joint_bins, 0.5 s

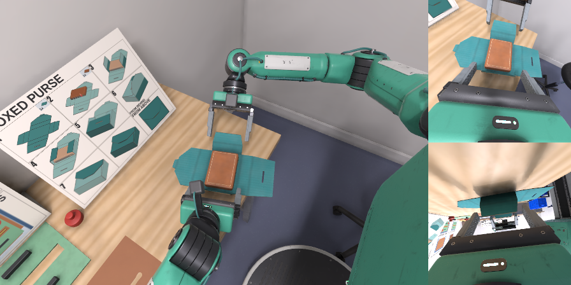R joints 37 55 -41 101 -63 84 -79, 496 -235 57, -28 77 -57, -94 -35 -1, 99. L joints 58 35 -84 129 -143 46 30, 435 -67 61, 29 -76 -58, -94 -35 -1, 102. Torso joints 616. Base. Camera 275 134 645, 34 -46 -82, -85 -52 -6

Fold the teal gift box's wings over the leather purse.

128 128 128 127 129 128 128 224 127 129 128 128 128 126 128 230 128 128 128 128
